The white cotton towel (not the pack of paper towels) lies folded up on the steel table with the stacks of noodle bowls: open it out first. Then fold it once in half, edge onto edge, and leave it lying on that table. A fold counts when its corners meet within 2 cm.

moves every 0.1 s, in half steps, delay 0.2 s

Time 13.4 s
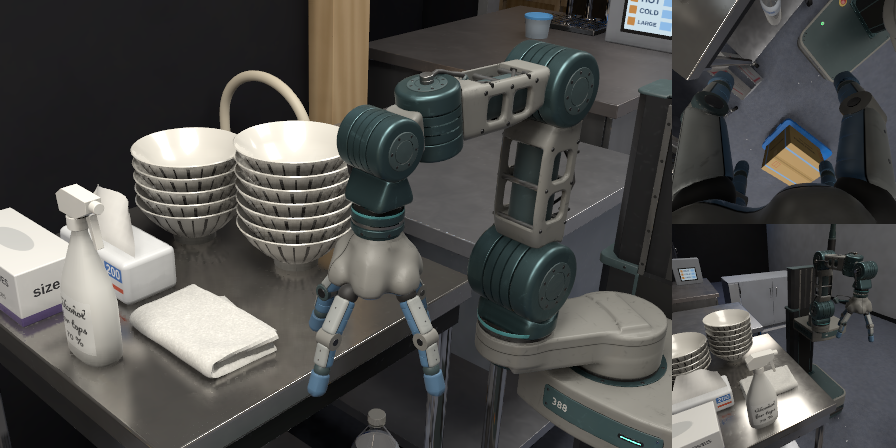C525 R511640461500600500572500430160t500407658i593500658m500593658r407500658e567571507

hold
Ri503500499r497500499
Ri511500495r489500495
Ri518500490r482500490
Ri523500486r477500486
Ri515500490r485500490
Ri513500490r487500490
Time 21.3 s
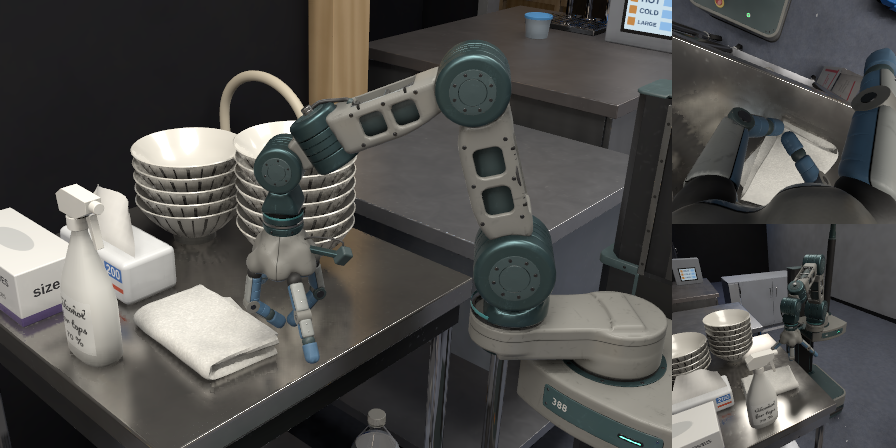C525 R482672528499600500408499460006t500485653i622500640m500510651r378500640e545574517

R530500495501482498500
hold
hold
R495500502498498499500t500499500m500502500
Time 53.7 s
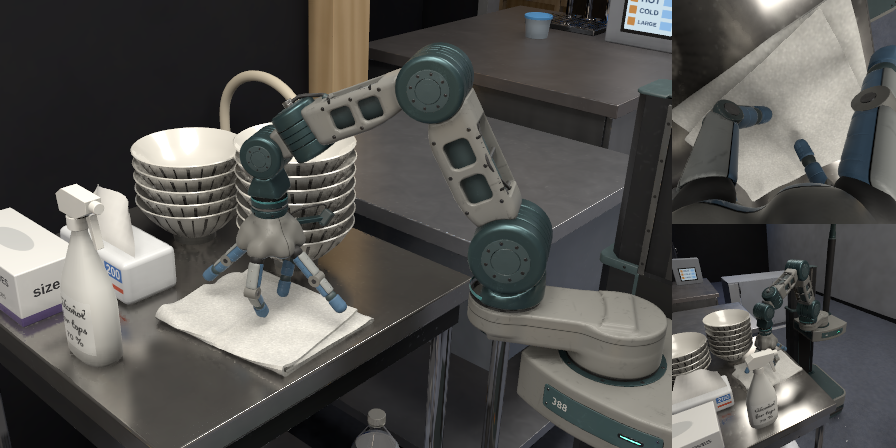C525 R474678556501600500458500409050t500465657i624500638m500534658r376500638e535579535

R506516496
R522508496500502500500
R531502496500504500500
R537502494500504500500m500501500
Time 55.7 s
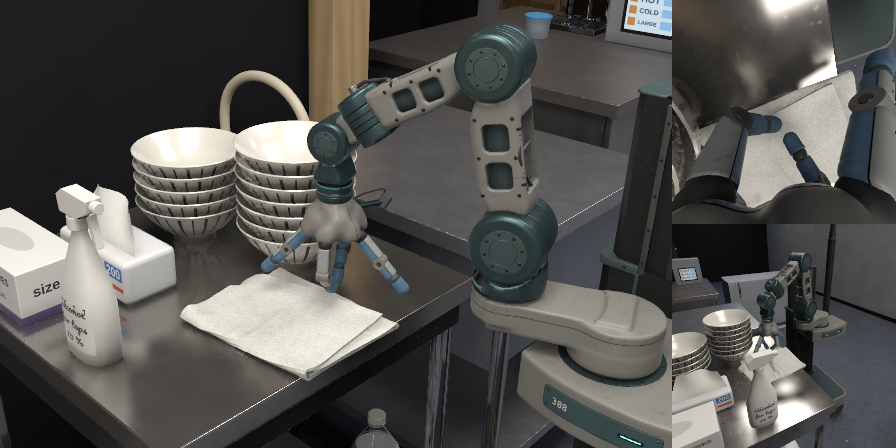C525 R500675564500600500469500405016t500480656i622500640m500515654r378500640e555572537

R501506503
R502510505500502500500
R502514505500504500500m500501500
R502514505500504500500
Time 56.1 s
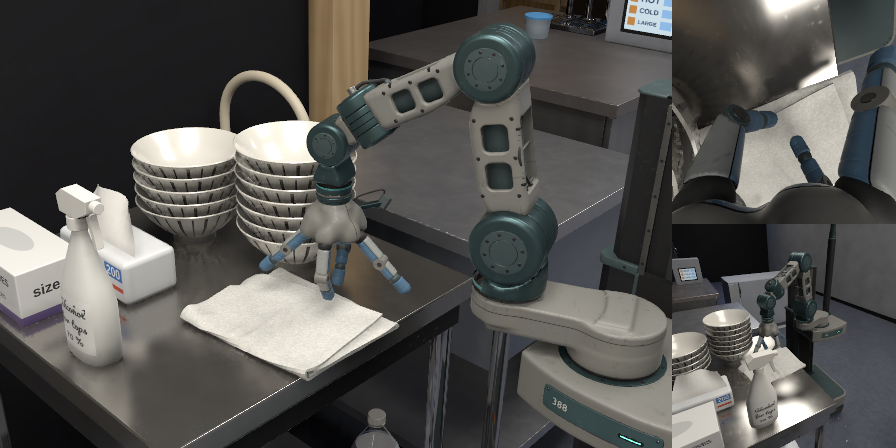C525 R500676564500600500469500405032t500475658i624500639m500526658r376500638e555573537

R502514505500504500500
R504512506
hold
hold
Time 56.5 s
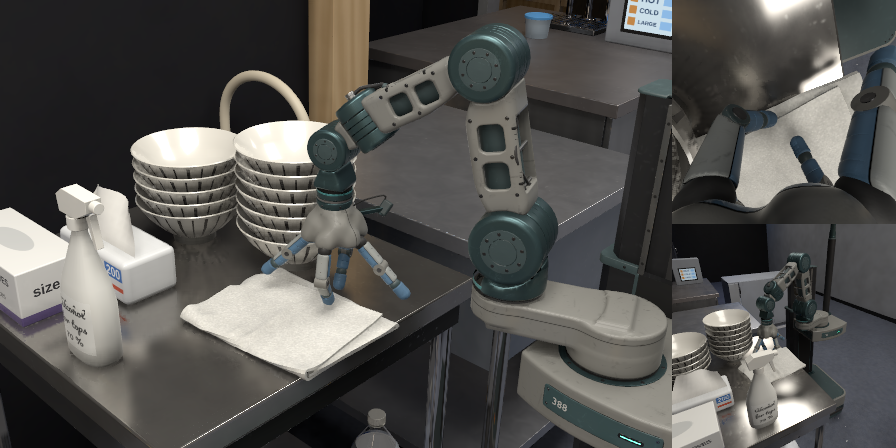C525 R500679566500600500466500406033t500474658i624500639m500526658r376500638e553573538

R500500500
hold
hold
R498506499
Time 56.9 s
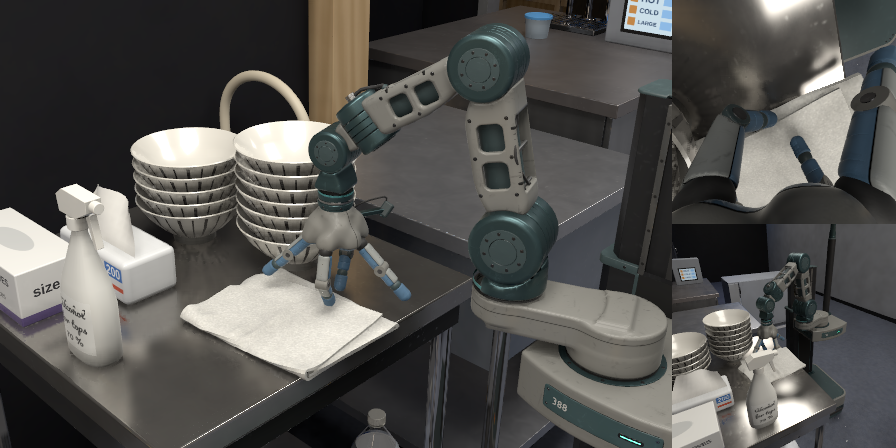C525 R501680566500600500466500406033t500474658i624500639m500526658r376500638e553573539

R498514499
R497516496
R499514497
R499508497
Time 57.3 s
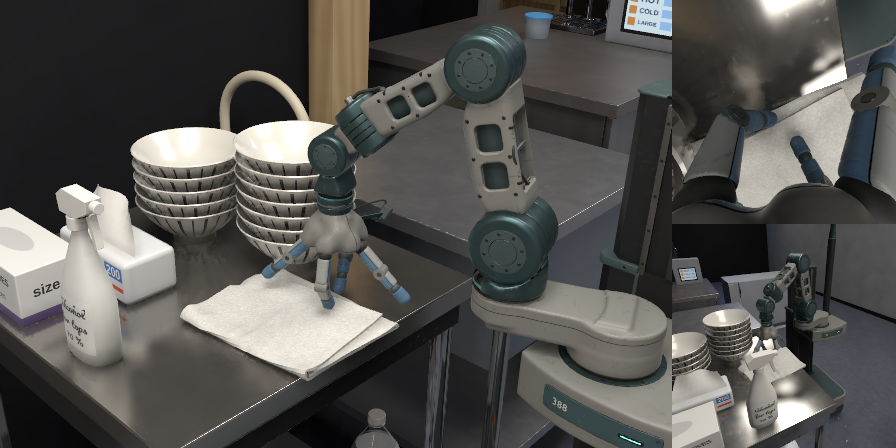C525 R500682566500600500466500406033t500474658i624500639m500526658r376500638e552573539

hold
hold
Rt500505500m500495500
hold
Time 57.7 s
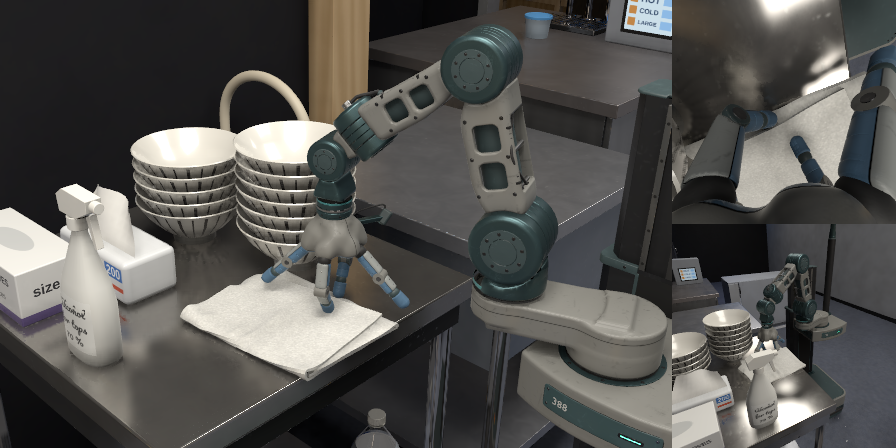C525 R500683565500600500466500406032t500474658i624500639m500525657r376500638e551574539

Rt500505500m500495500
Rt500506500m500495500
Rm500495500
Rt500506500m500495500
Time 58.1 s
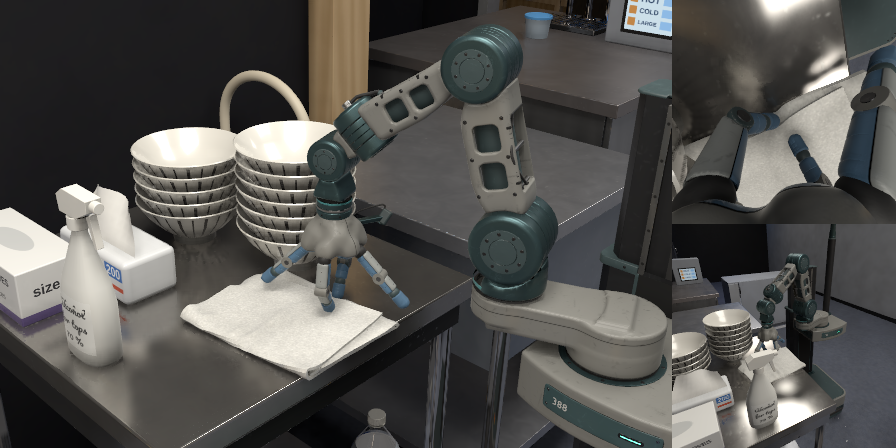C525 R500683565500600500466500406023t500479658i624500639m500521658r376500638e551574539

Rt500506500m500494500
Rt500506500m500494500
Rt500506499m500494499
Rt500506499m500493499
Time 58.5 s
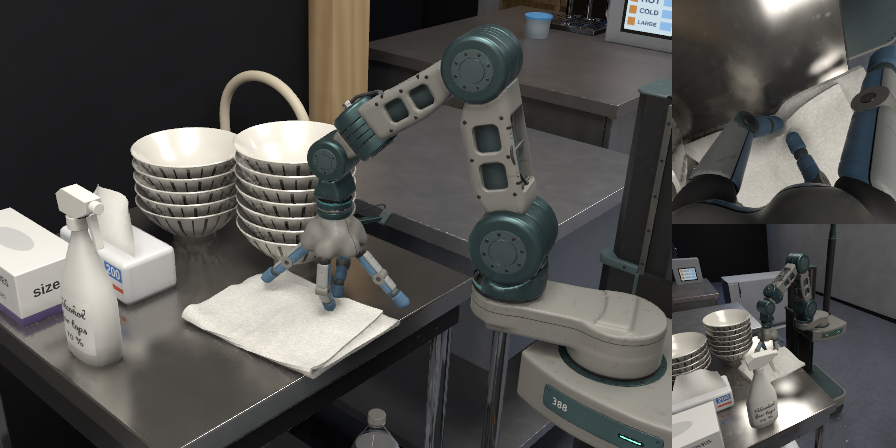C525 R500683565500600500466500406011t500487658i624500639m500516658r376500638e551574539

Rt500506499m500493499
Rt500506500m500493499
Rt500502499m500496498
Rt500514492i499500501m500479488r501500501
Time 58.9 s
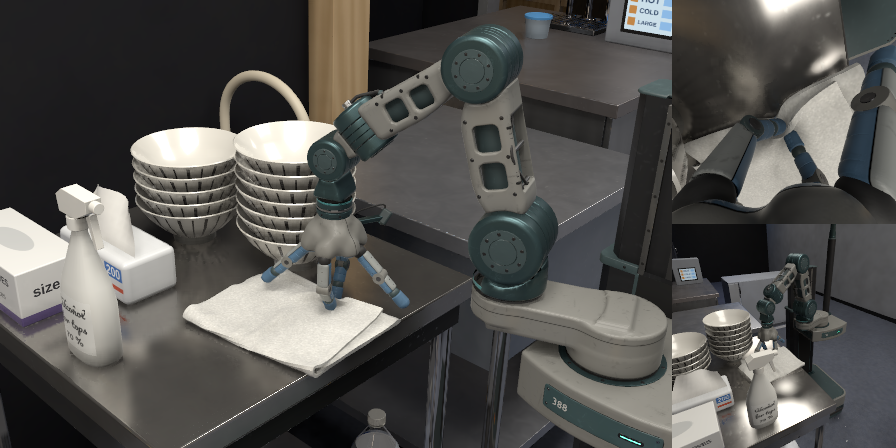C525 R500683565500600500466500406004t500491659i624500639m500513659r376500638e551574539

Rt500524484i496500504m500464475r504500504
Rt500531478i493500506m500455464r507500506
R500500500i493500506r507500506
R496488498i493500506r507500506
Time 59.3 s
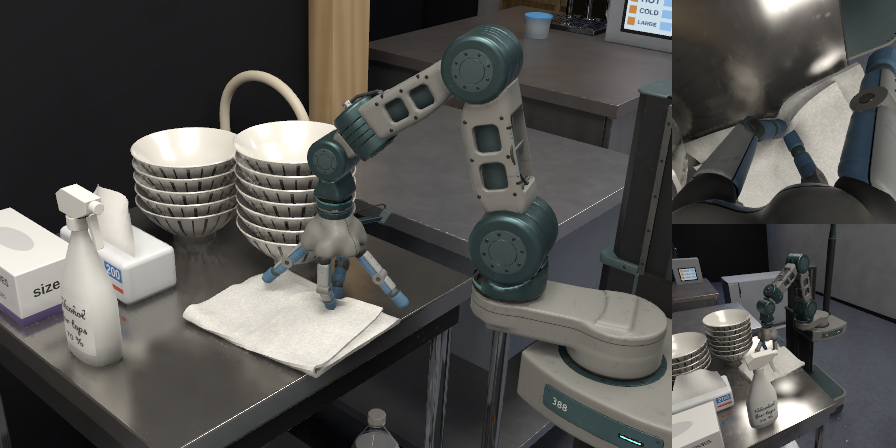C525 R500683565500600500466500406001t500492658i622500640m500512659r378500640e551574539

R494474495i493500505m500457465r507500505
R491466491i494500504r506500505
R492464489i495500503r505500504
R491464491i493500504r506500504
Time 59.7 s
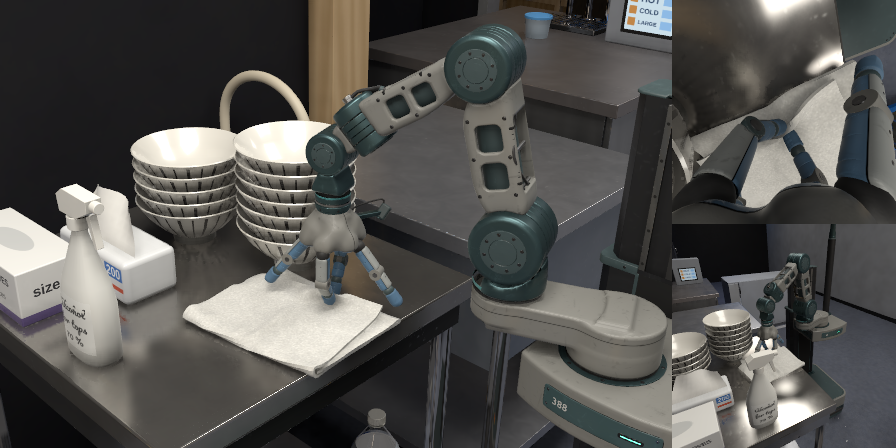C525 R499679565500600500466500406001t500492658i613500648m500511659r387500647e552573539

R493466492i493500504r502500501
R496480496i493500504
Ri493500504r502500501
R500500500i494500503r504500503
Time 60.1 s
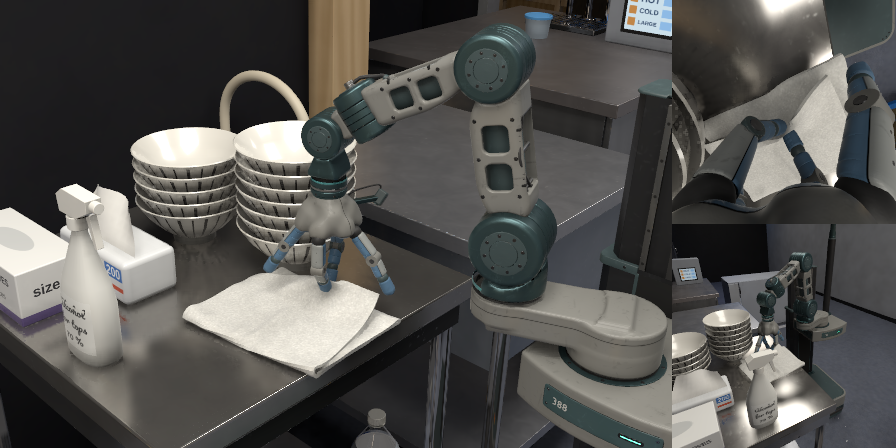C525 R497672563500600500466500406001t500492658i605500652m500511659r392500651e555572536

Rr505500503
Ri497500501r503500501
Ri498500501r499500499
Rr501500500
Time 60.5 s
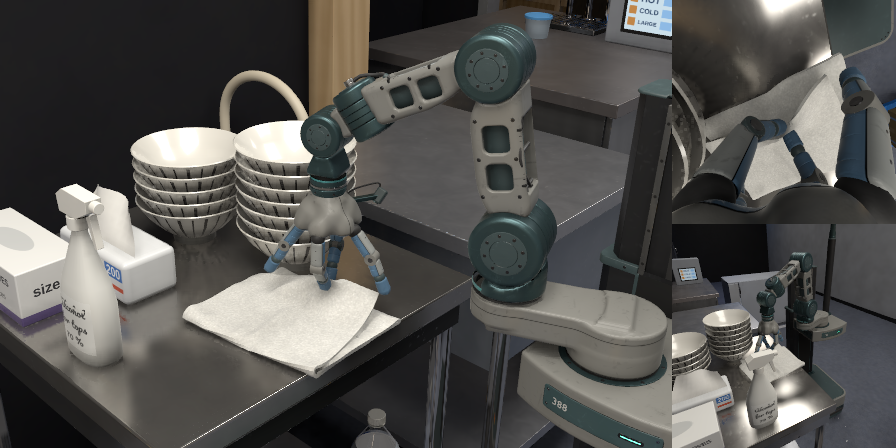C525 R497672563500600500466500406001t500492658i599500655m500511659r396500653e555572536

Rr504500502
hold
Rr505500502
hold
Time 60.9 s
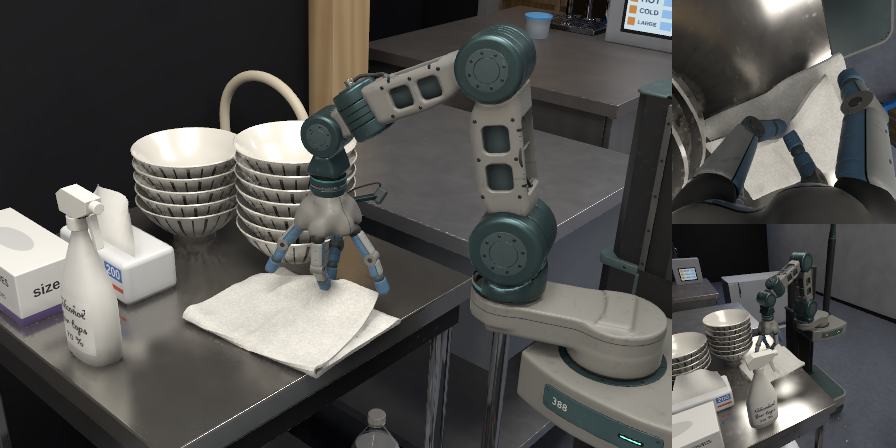C525 R497672563500600500466500406001t500492658i598500656m500511659r397500653e555572536

Rr503500501
hold
hold
hold
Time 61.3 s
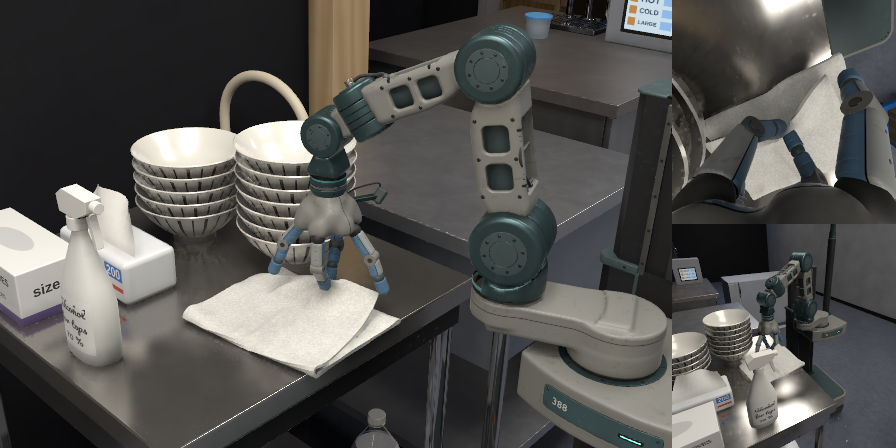C525 R497672563500600500466500406001t500492658i597500656m500511659r402500655e555572536

hold
hold
hold
hold
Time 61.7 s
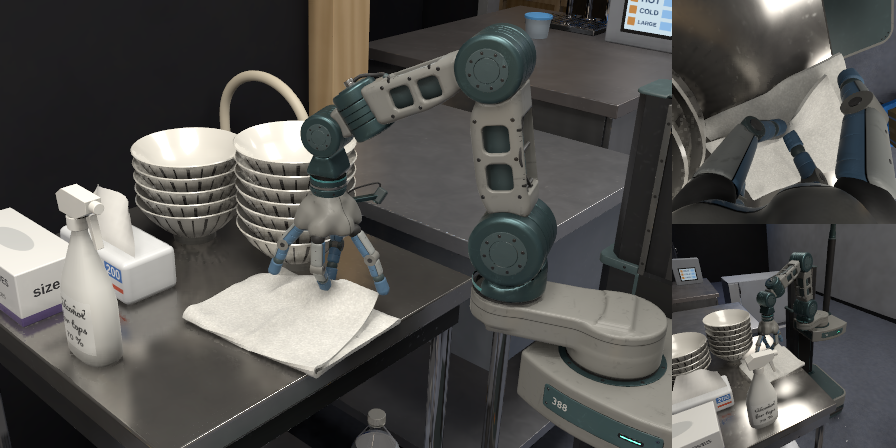C525 R497672563500600500466500406001t500492658i597500656m500511659r403500656e555572536

hold
hold
hold
hold
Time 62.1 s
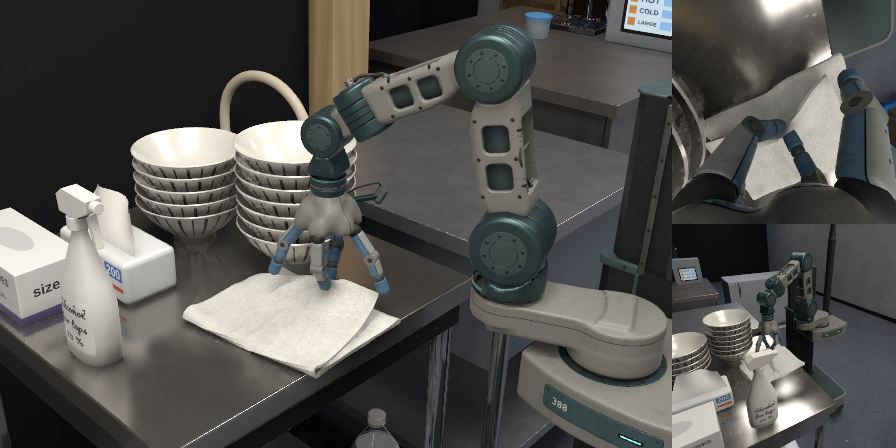C525 R497672563500600500466500406001t500492658i597500656m500511659r403500656e555572536

hold
hold
hold
hold
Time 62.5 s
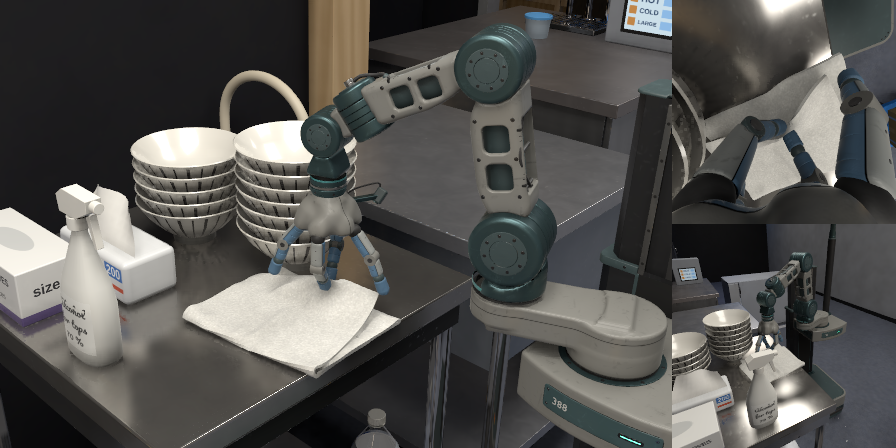C525 R497672563500600500466500406001t500492658i597500656m500511659r403500656e555572536

hold
hold
hold
hold
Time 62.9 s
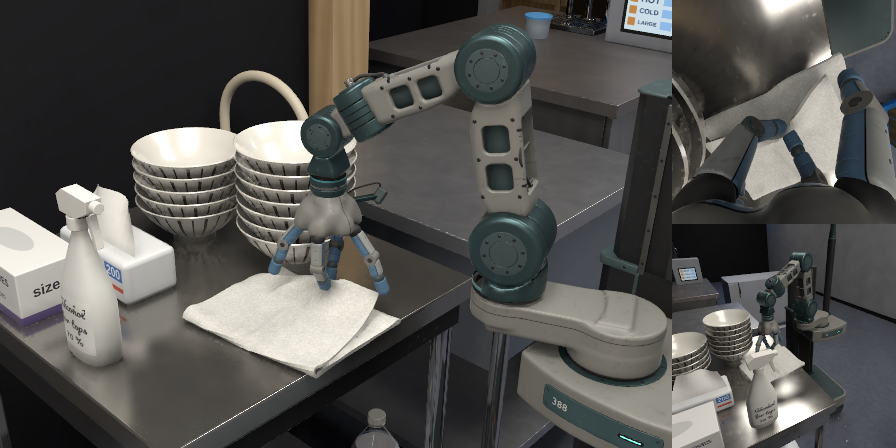C525 R497672563500600500466500406001t500492658i597500656m500511659r403500656e555572536

hold
hold
hold
hold
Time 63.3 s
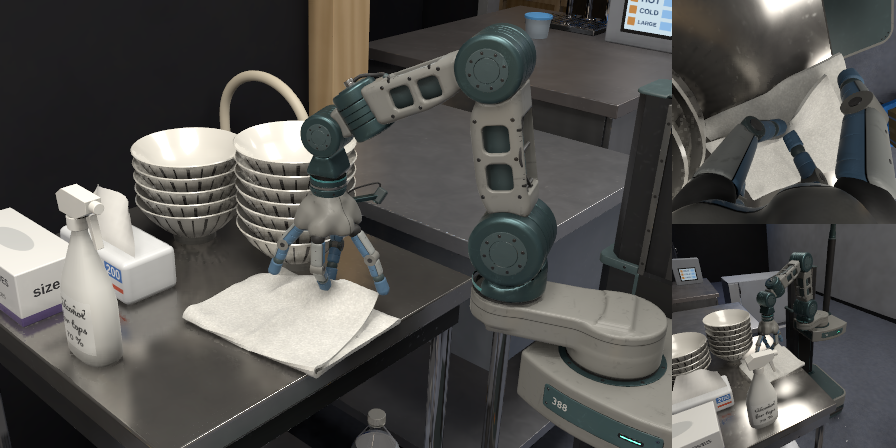C525 R497672563500600500466500406001t500492658i597500656m500511659r403500656e555572536

hold
hold
hold
hold
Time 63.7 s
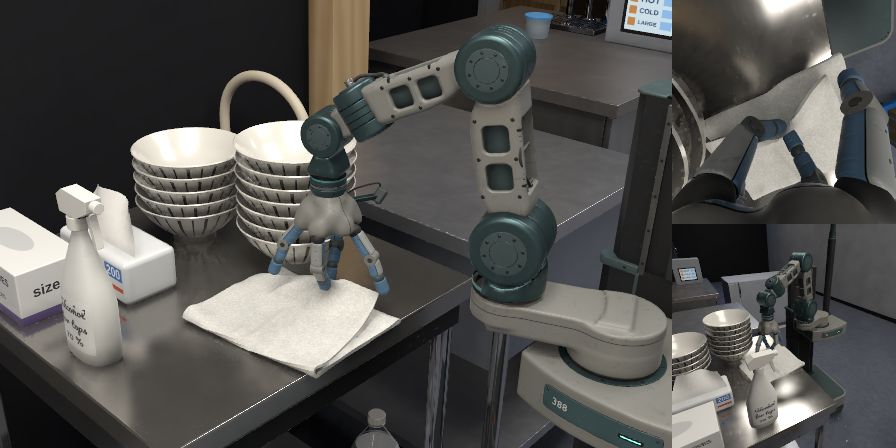C525 R497672563500600500466500406001t500492658i597500656m500511659r403500656e555572536

hold
hold
hold
hold
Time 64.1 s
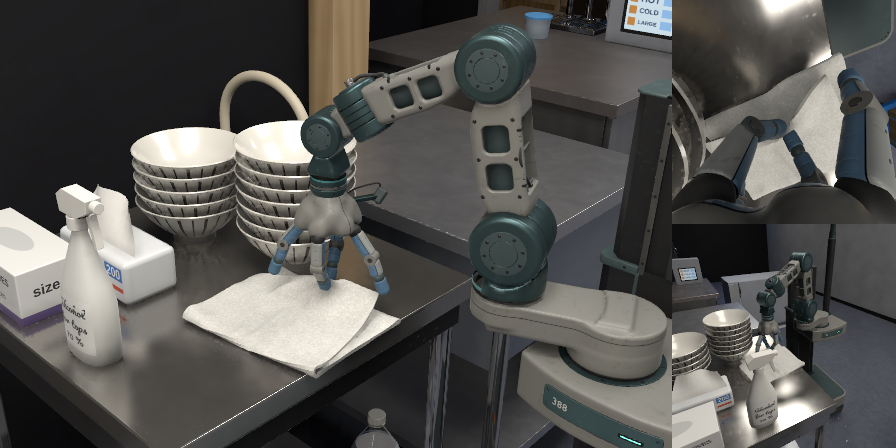C525 R497672563500600500466500406001t500492658i597500656m500511659r403500656e555572536

hold
R496464473499512502500
R489430445500524504500
R480420432499530506500
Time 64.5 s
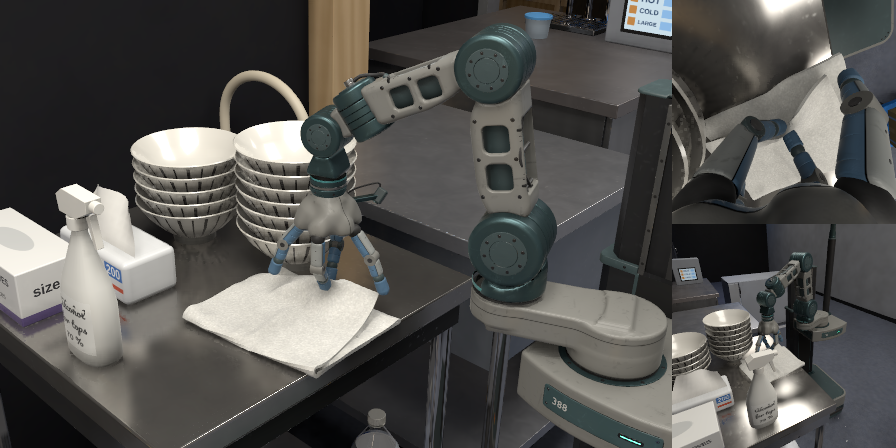C525 R497671562500600500465500406001t500492658i597500656m500511659r403500656e555572536

R470428436498532508500
R456438440496532509500
R447446436495534511500
R440458432495534511500
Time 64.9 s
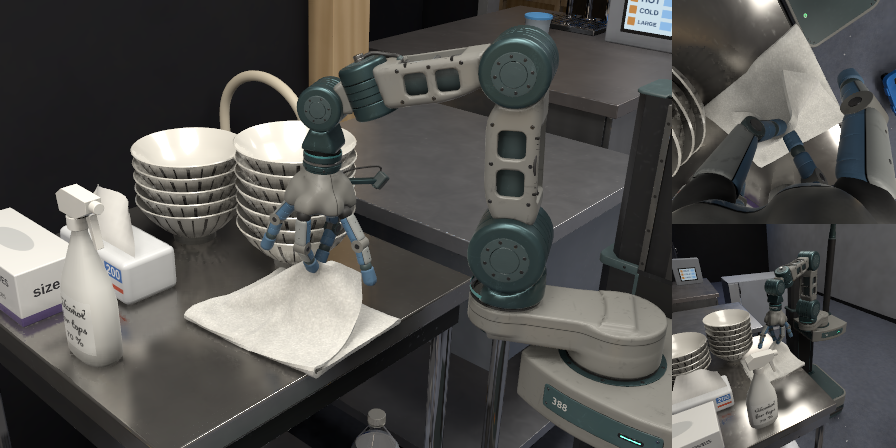C525 R493657551495600500448498415001t500492658i597500656m500511659r403500656e561571527

R436470432494534513500
R435482429492534512500
R433492428491534513500
R431498428491534513500
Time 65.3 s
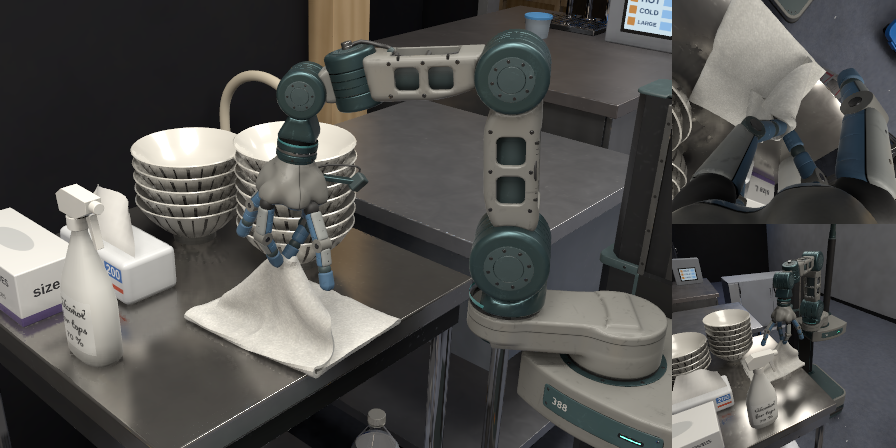C525 R479647535486599499427489433000t500492658i597500656m500511659r403500656e558571522

R432504426489536513500
R432522426490534511500
R431542428490534511500
R436556432490532511500
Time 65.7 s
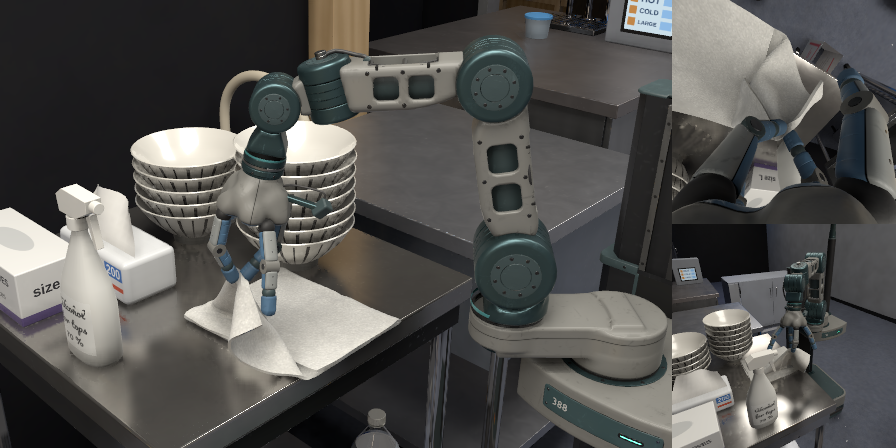C525 R464647520477597497414478455000t500492658i597500656m500511659r403500656e551572516

R442564437491528509500
R448572443494524508500
R453578450495522506500
R461576458494516504500
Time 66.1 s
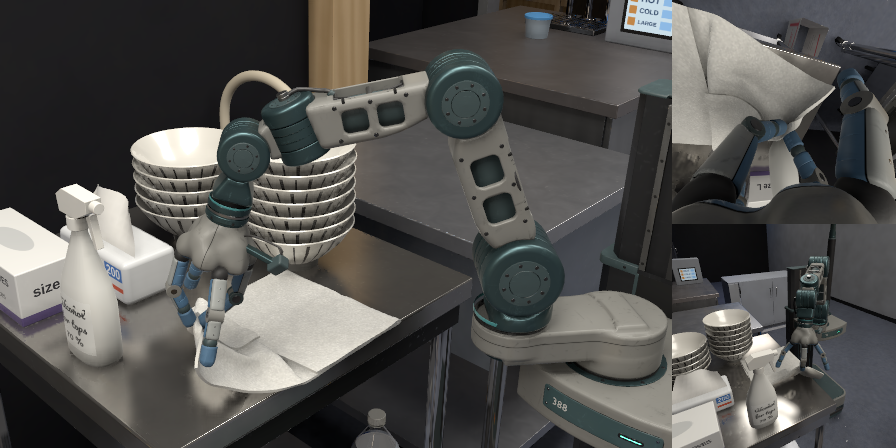C525 R450659506471596497407471476000t500492658i597500656m500511659r403500656e540576510

R469570469495512502500
R474564476496508503500
R479556483499506502500t500529479
R488534492t500519486i507500496m500469477r493500497
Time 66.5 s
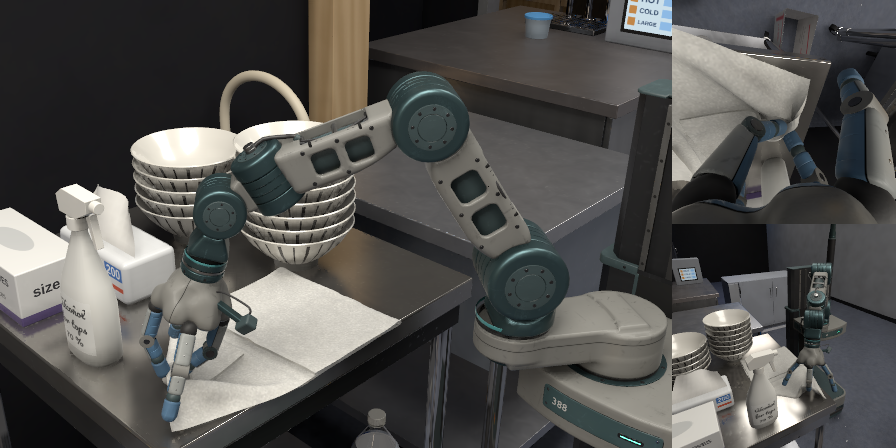C525 R442675498470595497406469488000t500492658i597500656m500511659r403500656e528582505

R496512498t500499495i515500491m500492492r482500490
R502500501499500502500t500485499i519500488m500511498r479500487
Rt500484500i519500487m500515499r484500489
R499500502t500484502i514500489m500517502r489500491
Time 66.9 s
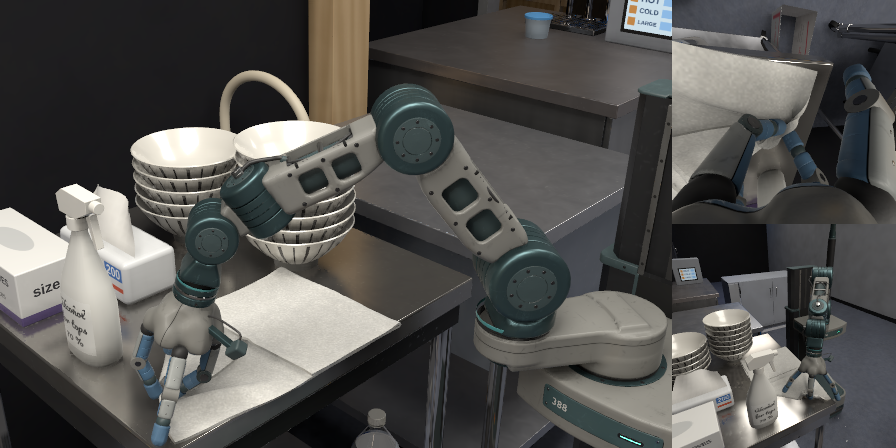C525 R440681496469595497405469490003t500489656i606500651m500511657r392500650e524585503

Rt500494501m500508501r492500493
Rt500499501i504500496m500502501
Rt500502500m500499500
Rr499500499
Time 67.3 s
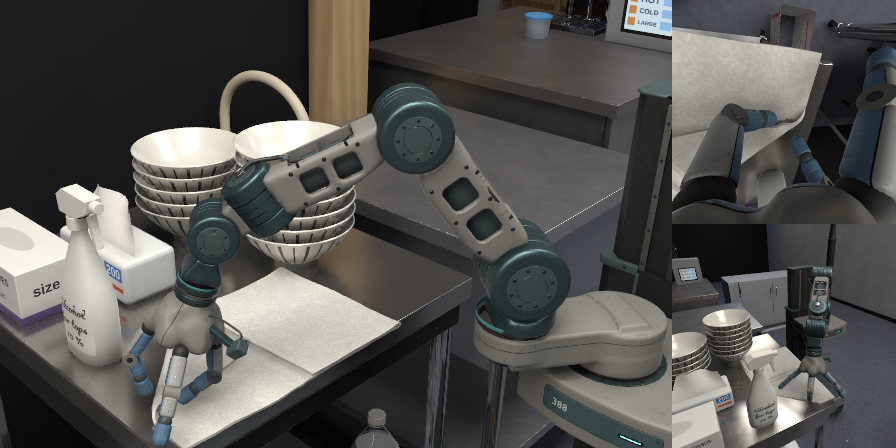C525 R440681496469595497406468490034t500474657i623500639m500526657r377500639e524585503

Rm500499500
hold
Ri500500501
hold
